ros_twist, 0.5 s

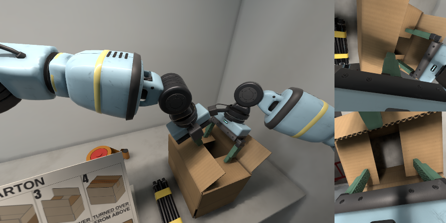R 504 -178 996, -11 29 -95, 94 35 0, 110. L 475 -100 1051, 16 -42 -89, 32 -83 45, 0. Base. Head 0 34. Camera 187 0 1363, 83 0 -56, 0 -100 0

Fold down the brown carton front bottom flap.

right_twist: {linear: {x: 0.000, y: 0.000, z: 0.000}, angular: {x: 0.00, y: 0.00, z: 0.00}}
right_gripper: {position: 0.110}
left_twist: {linear: {x: 0.004, y: -0.013, z: -0.019}, angular: {x: -0.09, y: -0.04, z: -0.01}}
left_gripper: {position: 0.000}
cmd_vel: {linear: {x: 0.000, y: 0.000}, angular: {z: 0.000}}
head: {pan: 0.00, tilt: 0.00}
